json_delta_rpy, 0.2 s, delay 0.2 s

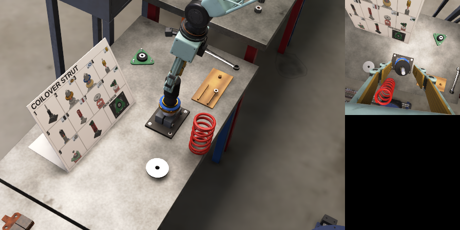R 917 22 243, 18 2 -98, 12 -99 0, 81. Camera 431 1146 1520, 25 -59 -77, -87 -48 9

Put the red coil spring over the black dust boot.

{"arm": {"position": {"x": -25.9, "y": 8.2, "z": 34.9}, "rotation": {"roll": -0.6, "pitch": 1.0, "yaw": 3.0}, "grip": 0.65}}
